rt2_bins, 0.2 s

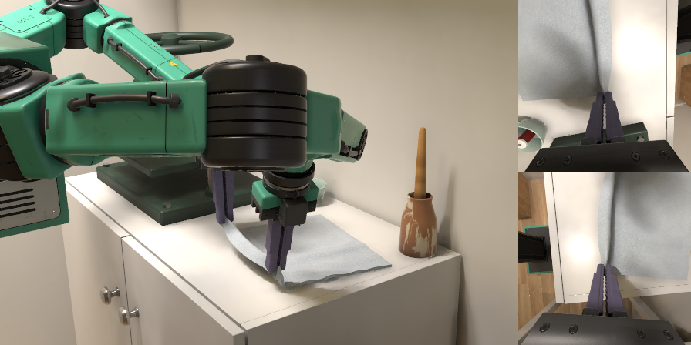R 412 -127 844, 5 31 -95, 99 -17 0, 3. L 446 85 842, 3 5 -100, -99 17 -2, 3. Camera -78 -894 1272, 50 81 -31, 85 -53 -3

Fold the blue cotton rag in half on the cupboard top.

0 145 125 149 128 126 130 247 144 125 149 127 121 129 252
